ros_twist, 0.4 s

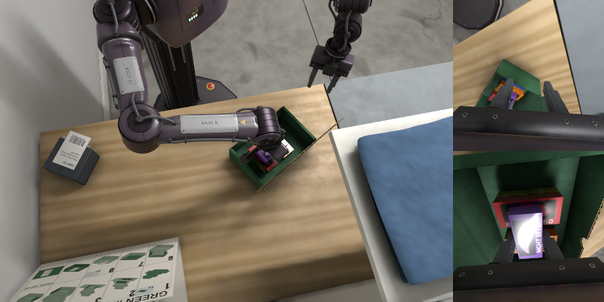R 530 -81 63, 3 27 -96, -100 8 0, 43. L 510 136 172, 12 -27 -96, 90 44 -1, 51. Base. Camera 672 -443 1054, -23 24 -94, 71 71 1

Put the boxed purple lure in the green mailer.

right_twist: {linear: {x: 0.000, y: 0.000, z: -0.001}, angular: {x: 0.00, y: 0.00, z: 0.00}}
right_gripper: {position: 0.070}
left_twist: {linear: {x: 0.000, y: 0.000, z: 0.000}, angular: {x: 0.00, y: 0.00, z: 0.00}}
left_gripper: {position: 0.051}
cmd_vel: {linear: {x: 0.000, y: 0.000}, angular: {z: 0.000}}
